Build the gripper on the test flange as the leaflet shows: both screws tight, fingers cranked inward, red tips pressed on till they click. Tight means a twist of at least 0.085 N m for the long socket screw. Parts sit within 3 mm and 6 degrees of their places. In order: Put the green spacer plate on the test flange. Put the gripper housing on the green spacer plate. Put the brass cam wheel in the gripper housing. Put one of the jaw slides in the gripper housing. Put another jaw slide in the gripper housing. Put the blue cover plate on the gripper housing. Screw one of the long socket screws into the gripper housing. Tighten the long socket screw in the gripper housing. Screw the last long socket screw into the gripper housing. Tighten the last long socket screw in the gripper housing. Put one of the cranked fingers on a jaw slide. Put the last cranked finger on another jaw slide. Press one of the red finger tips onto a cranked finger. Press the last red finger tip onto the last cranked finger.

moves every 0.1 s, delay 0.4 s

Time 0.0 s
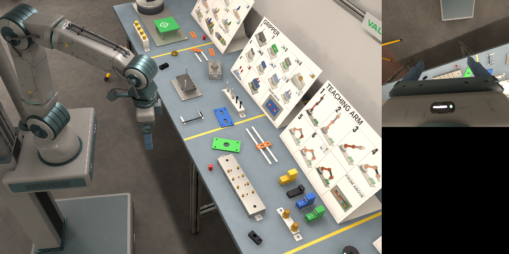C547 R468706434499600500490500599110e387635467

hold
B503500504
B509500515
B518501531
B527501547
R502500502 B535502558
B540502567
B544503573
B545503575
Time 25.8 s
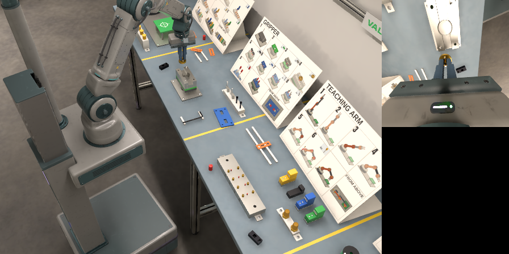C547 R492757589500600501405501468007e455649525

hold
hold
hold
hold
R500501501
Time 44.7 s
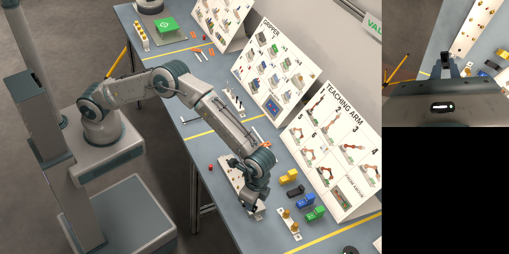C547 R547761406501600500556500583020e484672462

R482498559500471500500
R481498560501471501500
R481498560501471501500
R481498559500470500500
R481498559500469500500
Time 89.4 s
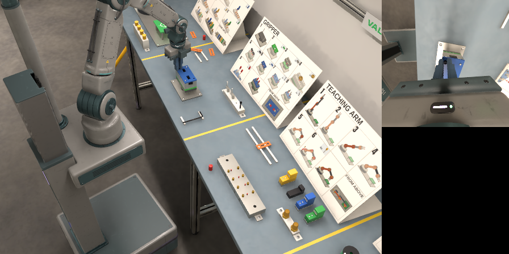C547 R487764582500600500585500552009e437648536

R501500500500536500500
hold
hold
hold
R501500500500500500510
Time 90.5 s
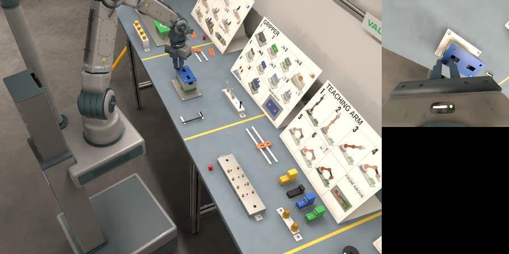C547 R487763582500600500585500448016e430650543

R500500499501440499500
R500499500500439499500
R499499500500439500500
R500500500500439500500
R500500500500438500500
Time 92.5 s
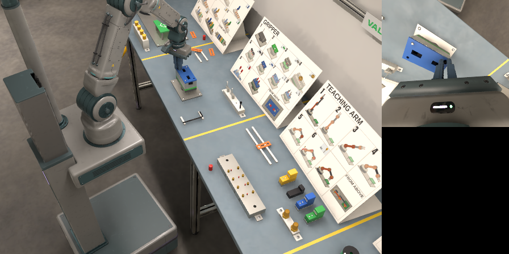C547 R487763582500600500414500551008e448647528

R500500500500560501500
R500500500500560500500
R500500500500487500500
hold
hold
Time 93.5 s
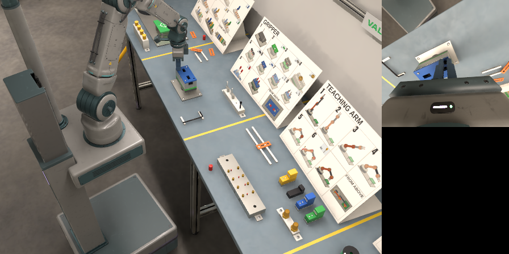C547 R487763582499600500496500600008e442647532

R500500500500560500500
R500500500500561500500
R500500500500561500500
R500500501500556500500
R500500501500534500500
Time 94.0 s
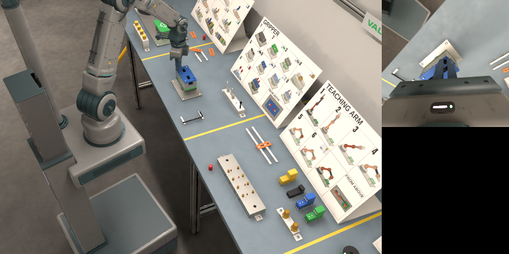C547 R487763582499600499533501595009e441647534

R501500500500513500500
hold
hold
R501500500500500500510
R501500500500500500508
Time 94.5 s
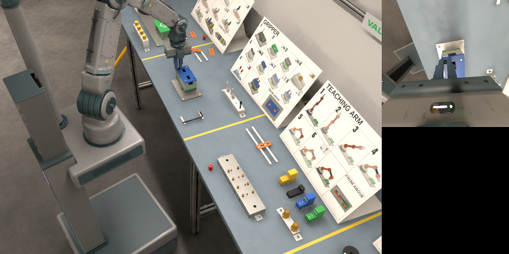C547 R487763582500600500596501528008e435648538

hold
hold
R501498499500499500500
R505491496500495500500
R513486490500489500500
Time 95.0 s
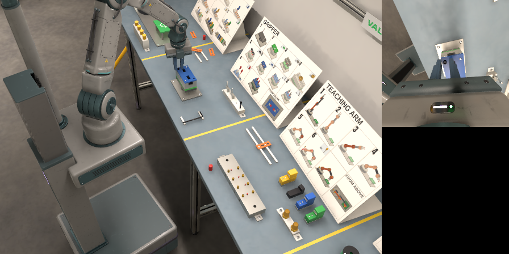C547 R487763582499600500597501526018e435648538

R529490480500478499500
R542497472500467499506
R546502469500460500500
R544502470500458500500
R541502471500457499500
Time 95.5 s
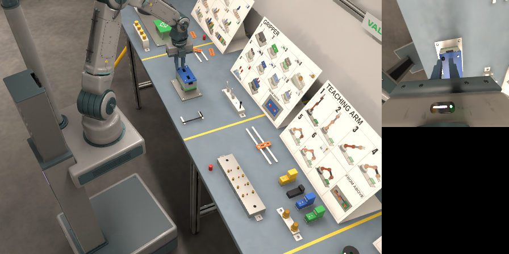C547 R490760580500600500594500533016e436647536

R540502473500457499500
R540503473500457499500
R540502474500457500500
R539502473500457500500
R540502473500457499500
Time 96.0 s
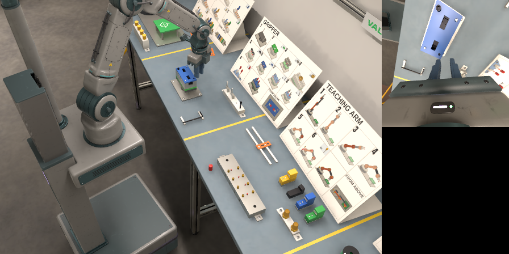C547 R512760565500600500551500586022e450649529

R542503472500457499500
R543503471500458499500
R543504471500462499500
R538505473500468499500
R527509481500478499500
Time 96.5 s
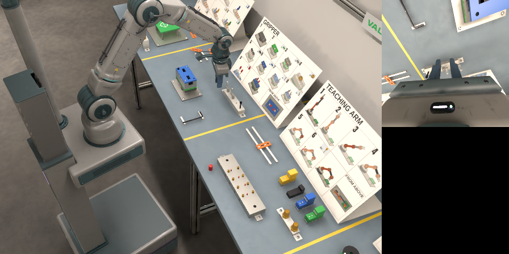C547 R533761550500600501476499597022e465654521

R516512489500488500500
R506509496500495500500
R502503499
hold
hold
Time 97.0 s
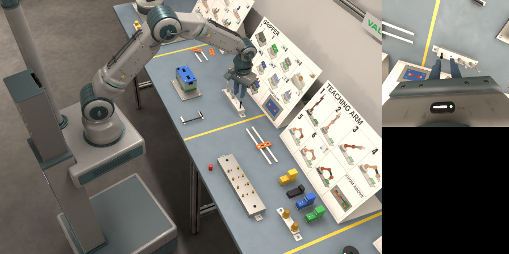C547 R553764536500600501424499565022e479662512

R499507500
R499513500
R499515500
R500512501
R500508500
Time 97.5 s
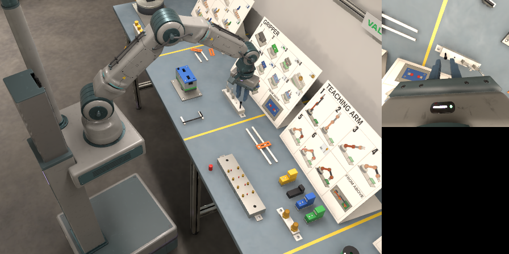C547 R555766535500600501421499561022e481664511

R500504500
hold
hold
R500500500500499500478
hold
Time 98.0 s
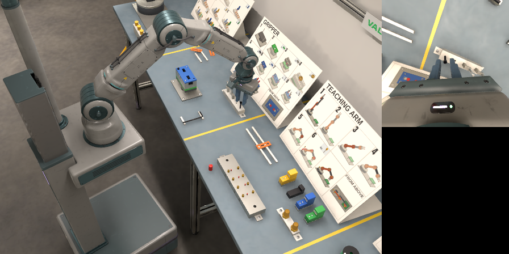C547 R554773535500600501421499561022e483666512

hold
hold
hold
hold
R500487500
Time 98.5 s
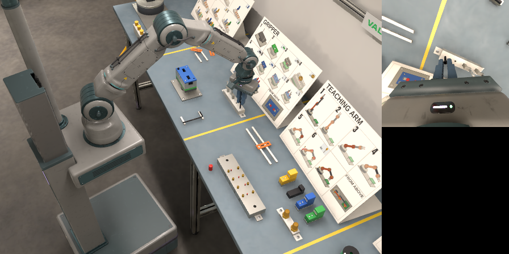C547 R554773535500600501421499561009e484666512

R498472501500499500500
R492456504500490500500
R484450509500480500500
R473458517499469500500
R463472522499461500500
R459485525500457500500
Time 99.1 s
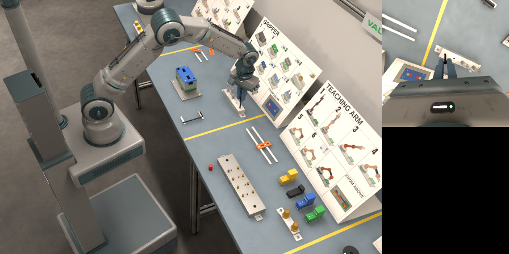C547 R554765535500600501419500559009e481664511

R459492525500457500500
R459496524500457500500
R459496525500457500500
R459495525500457500500
R458495525500457500500
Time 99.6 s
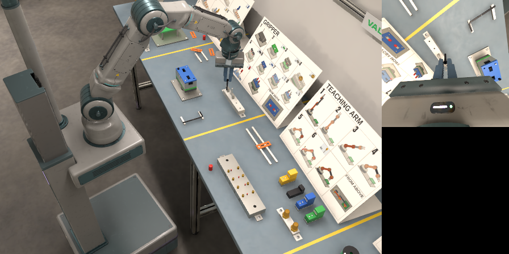C547 R537749546500600501400500499009e468652508

R457496525500460500500
R459498524500465500500
R469503519500475500500
R480508512500485501500
R491507506500493501500
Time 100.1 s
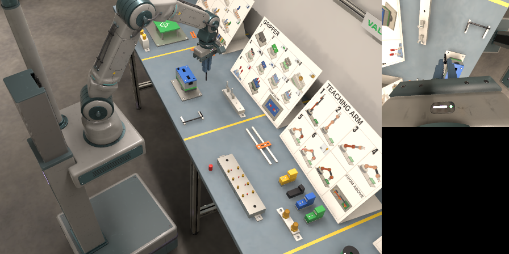C547 R515747559500600500431500428009e458646508

R497503502
hold
hold
hold
R501501499
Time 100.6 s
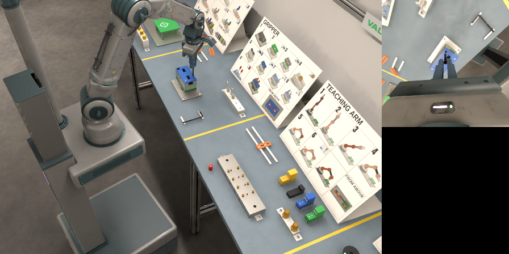C547 R504749567500600500458500409009e454644509

R502502498
R503502497
R502502497
R501503498
R500505500
R500506500
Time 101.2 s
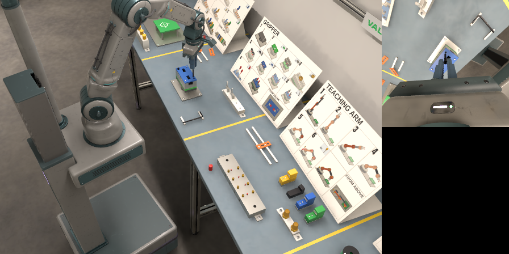C547 R504749566500600500458500409009e455644509

R500506500
R500506500
R500506500
R500506500
R500505500
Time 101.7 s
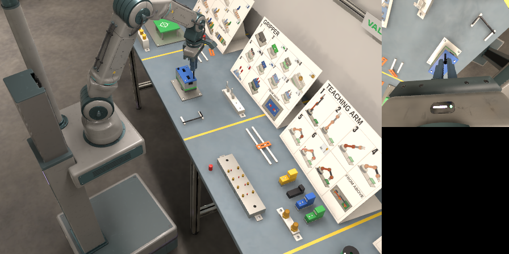C547 R504751566500600500458500409009e456645509

R500505500
R500505500
R500506500
R500506500
R500506500
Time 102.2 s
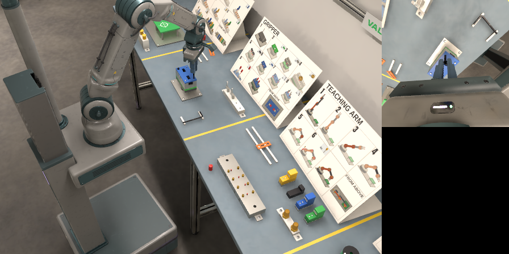C547 R505754566500600500458500409009e457646510

R500505499
R500505499
R500505500
R500506500
R500506500
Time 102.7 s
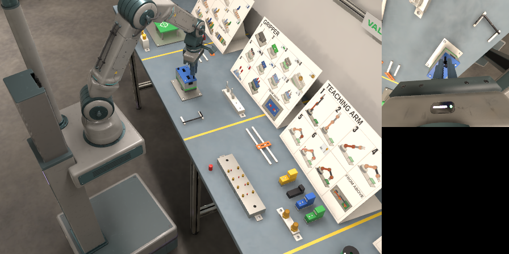C547 R504757566500600500458500409009e459647510

R500505500
R500505500
R500506500
R500506500
hold
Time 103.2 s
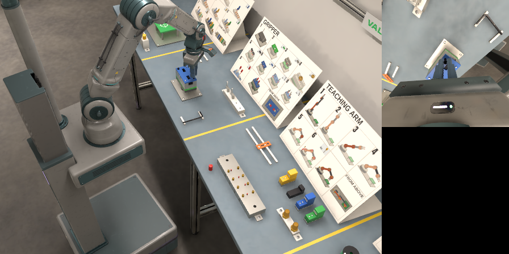C547 R504760566500600500458500409009e460648511

R500500500
hold
hold
hold
hold
hold
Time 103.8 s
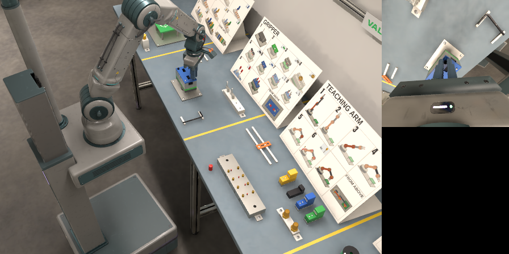C547 R505762566500600500458500409009e461649512

R499500500500525500500
R499501500500549500500
R499501500500559500500
R500500500500560501500
R500500500500560501500
R500500500500560500500
R500500500500560500500
R500500500500560501500
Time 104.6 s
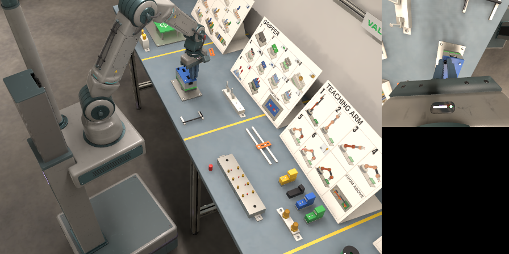C547 R505762566500600500416500446009e458648515

R500500500500560501500
R500500500500560500500
R500500500500561500500
R500500500501561500500
R500500500501560500500
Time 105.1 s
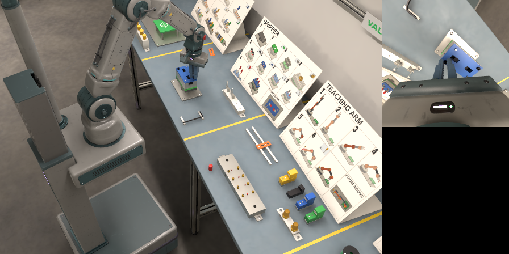C547 R505762566500600500413500550009e453647521

R500500500500560501500
R500500500500560501500
R500501500500560500500
R500501500500560500500
R500501500500560500500
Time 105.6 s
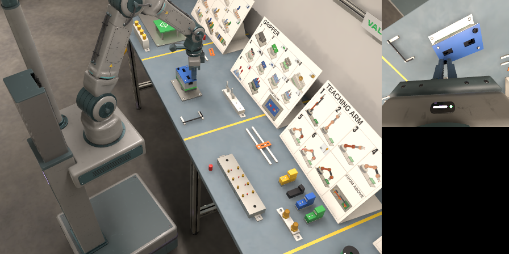C547 R504763566501600500506500600009e449647526

R500501500500560500500
R500501500500560500500
R500501499500560501500
R500501499500560501500
R500501499500560500500
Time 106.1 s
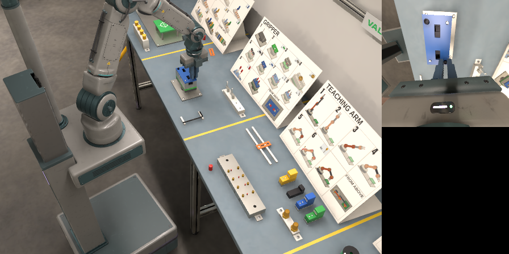C547 R504763566500600500592500540009e444648533

R500501499500556500500
R500501500500536500500
hold
R500501500500502500500
hold
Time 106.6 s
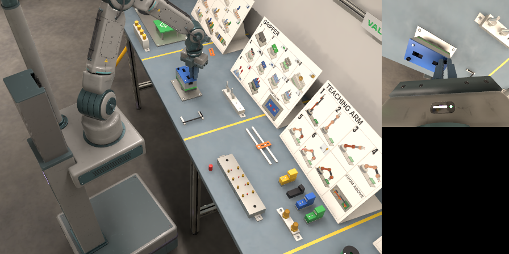C547 R504763566500600500577500437009e439650540

R500501500500500500510
R500502499499500500507
R500503499499496500500
R500502500500475500500
R500500500500452500500
